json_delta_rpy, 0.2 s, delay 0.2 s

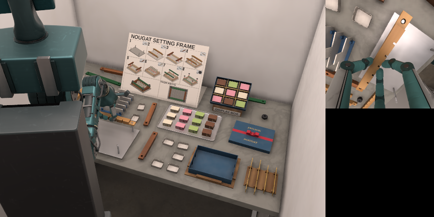R 500 -69 75, 3 -3 -100, -91 42 -4, 19, tips 0 -26 153, 12 7 149, -12 7 148. Base. Camera -608 -230 1012, 77 -5 -63, -7 -100 0

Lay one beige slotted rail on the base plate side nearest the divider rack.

{"arm": {"position": {"x": 0.9, "y": 0.1, "z": -13.7}, "grip": 0.03}}
